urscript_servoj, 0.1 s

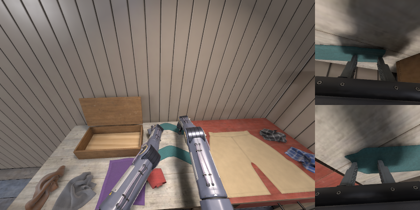R joints 0 80 -30 36 -2 43 29, 745 -310 20, 33 -20 -92, 52 86 0, 45. L joints -31 103 -59 28 8 35 57, 770 -8 20, 65 21 -73, -31 95 0, 44. Torso joints 563. Base. Camera 63 -8 796, 83 -6 -56, -8 -100 0
servoj([-0.0058, 1.4035, -0.5227, 0.6319, -0.0294, 0.7495, 0.5125]) # right
rq_move(152) # right
servoj([-0.5492, 1.7931, -1.0336, 0.4938, 0.1467, 0.6121, 0.9923]) # left
rq_move(152) # left
set_torso([0.563])
set_base([0.000, 0.000, 0.0000])

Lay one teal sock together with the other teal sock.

servoj([-0.0039, 1.4055, -0.5217, 0.6276, -0.0290, 0.7525, 0.5114]) # right
rq_move(159) # right
set_base([0.000, 0.000, -0.0003])
